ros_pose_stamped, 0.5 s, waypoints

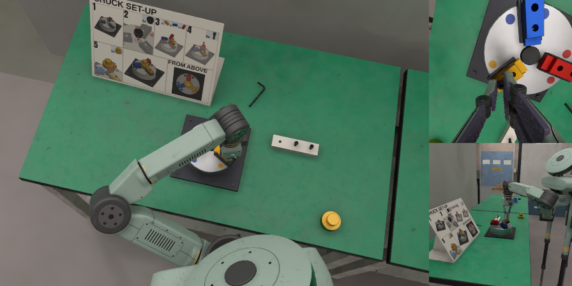R 543 -52 970, 0 0 -100, 100 0 0, 9. Base. Camera 124 72 2256, 34 -7 -94, -16 -99 1
pose: {position: {x: 0.5433, y: -0.0518, z: 0.9700}, orientation: {x: 0.707, y: 0.707, z: -0.001, w: 0.002}}
gripper: {position: 0.0086}
base: {forward: 0.0000, left: 0.0000, turn_left: 0.000}

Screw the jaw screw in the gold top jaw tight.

pose: {position: {x: 0.5435, y: -0.0503, z: 0.9709}, orientation: {x: 0.974, y: 0.228, z: -0.001, w: 0.001}}
gripper: {position: 0.0000}
base: {forward: -0.0002, left: 0.0000, turn_left: 0.000}
